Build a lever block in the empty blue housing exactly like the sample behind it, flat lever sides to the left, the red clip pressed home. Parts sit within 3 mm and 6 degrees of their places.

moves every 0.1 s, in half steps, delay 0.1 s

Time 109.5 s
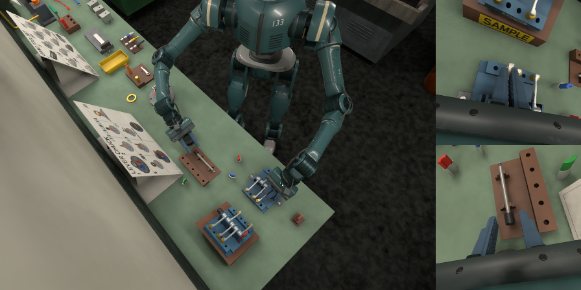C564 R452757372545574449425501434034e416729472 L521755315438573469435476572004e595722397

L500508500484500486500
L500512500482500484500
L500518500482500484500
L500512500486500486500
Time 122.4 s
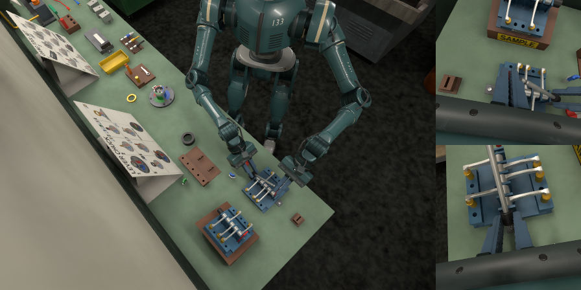C564 R514759343544574449424500434017e458726437 L533741317443565449433500574003e613722402

hold
hold
R490496513
R468484530504500502500
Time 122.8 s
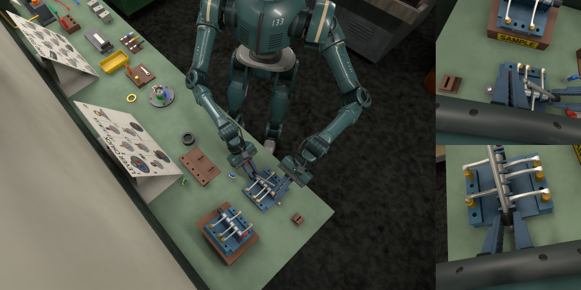C564 R514759343544574449425500434017e458725437 L533741317443565449433500574003e613722402

R438472545511500509500
R421464553516500514500
R411468556522500519500
R405474553524500521500
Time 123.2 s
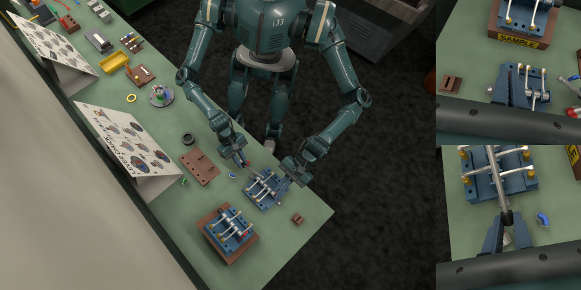C564 R501754352538581455424500435017e447724440 L533742317443565449433500575003e613722402

R397482552525500523500e454472513
R394492548527500523500
R388504541527500523500
R387510537527500523500
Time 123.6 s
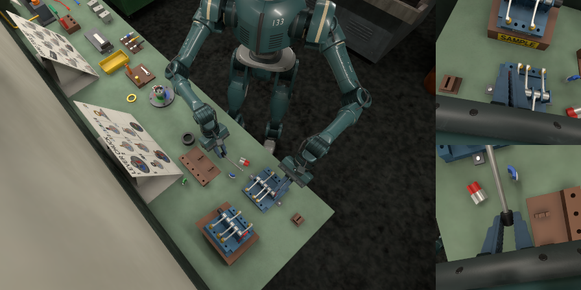C564 R480751363524593471424500435017e437719443 L533742317443565449433500574003e613722402

R391514534527500523500
R404516531524500521500
R427524524518500516500
R448534516513500512500
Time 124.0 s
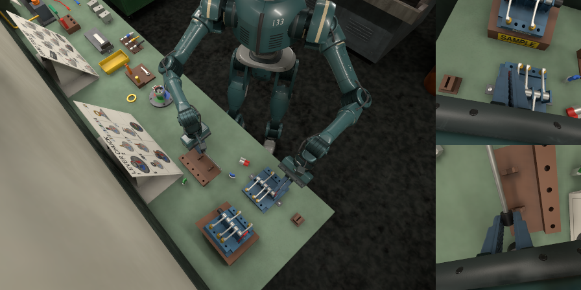C564 R458754370509599489424500435017e431713445 L533742317443565449433500574003e613722402

R469538510507500507500
R481536508504500504500
R491522505
hold
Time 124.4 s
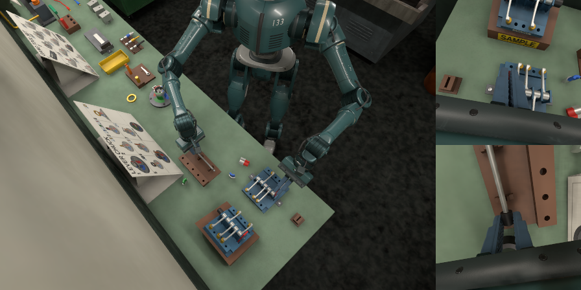C564 R452762372505600494424500434017e430714446 L533742317443565449433500574003e613722402

R500500500
hold
R500502500
R500506500502500500500
R500512502502500502500
R502514502
